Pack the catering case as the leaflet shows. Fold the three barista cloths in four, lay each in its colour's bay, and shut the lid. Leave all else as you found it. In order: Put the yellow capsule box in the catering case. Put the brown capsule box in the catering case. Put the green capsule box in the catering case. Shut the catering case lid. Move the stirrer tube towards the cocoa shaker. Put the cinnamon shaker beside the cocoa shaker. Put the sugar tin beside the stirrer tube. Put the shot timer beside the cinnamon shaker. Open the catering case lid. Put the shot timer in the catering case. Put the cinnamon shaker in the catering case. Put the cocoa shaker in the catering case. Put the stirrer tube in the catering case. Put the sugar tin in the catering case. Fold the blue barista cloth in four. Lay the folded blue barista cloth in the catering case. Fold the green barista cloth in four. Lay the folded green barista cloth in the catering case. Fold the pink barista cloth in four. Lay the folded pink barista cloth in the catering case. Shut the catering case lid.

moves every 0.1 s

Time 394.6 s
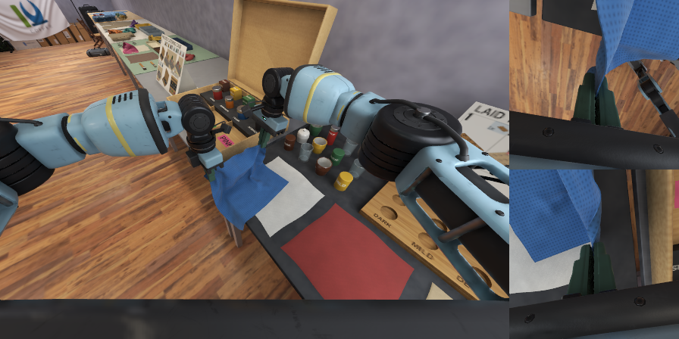C548 R504602367482598498438490578003e555544302 L463607333497600497562499422002e399547295 E500549

R505502495502500501500 L504500494503500503500
R509504490504500503500e541495500 L509501489506500505500
R513504488505500504500 L512500487507500506500
R512504488505500504500 L511500487507500506500
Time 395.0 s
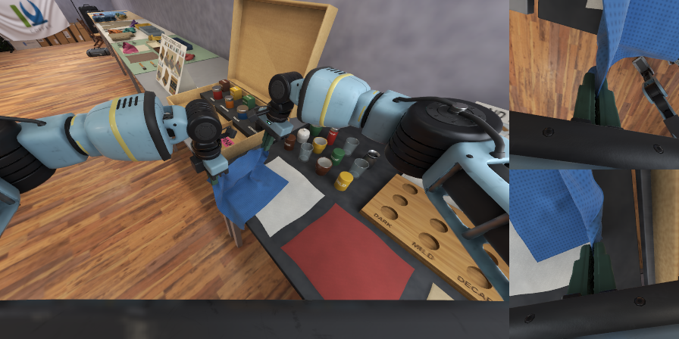C548 R507603364479598503439485577003e568543302 L466607330492600502562507422002e401546296 E500549

R510505488505500504500 L509500488507500506500
R509507488505500504500 L508502487507500506500
R509508489504500504500 L509502487507500506500
R509509489503500503500 L510503488507500506500
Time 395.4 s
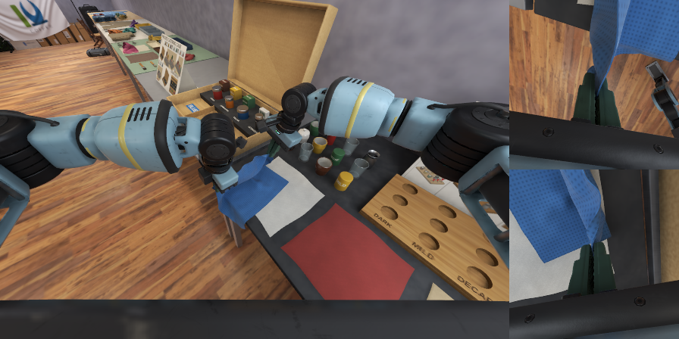C548 R512606358473596511440474576003e582543299 L470607324482597515561523424002e406544298 E500549

R509510489503499503500 L509506489507500506500
R508511490503499503500 L508509490507500506500
R508510490503500503500 L508509489507500506500
R508510490503500503500 L509509489507500505500
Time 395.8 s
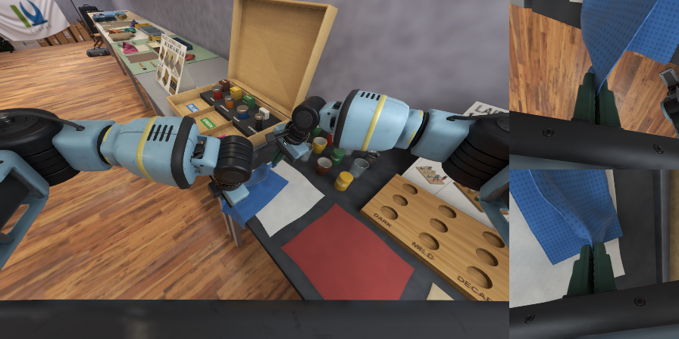C548 R515610354469594515440469574003e591546296 L474610320474594524558535427002e413545300 E500549

R509511490503500503500 L509509489507500505500
R509512490503500503500 L509510489507500506500
R508513491504500503500e515503492 L508510489507500506500e524502504
R507514492504500502500 L507511490507500506500e525496503
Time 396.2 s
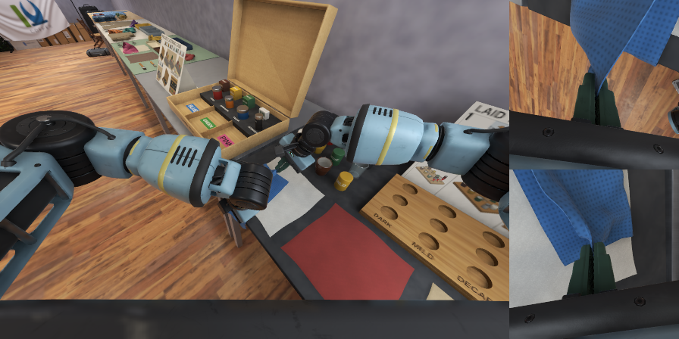C548 R519615349464591520442461572003e599548293 L478615314466587535555549432002e423547302 E500549

R506514493503500502500 L506512492506500505500e526493503
R506516493502500502500 L507514493505500504500e524500502
R506517493502500502500 L506514493505500504500
R504514494503500503500 L505514493505500504500
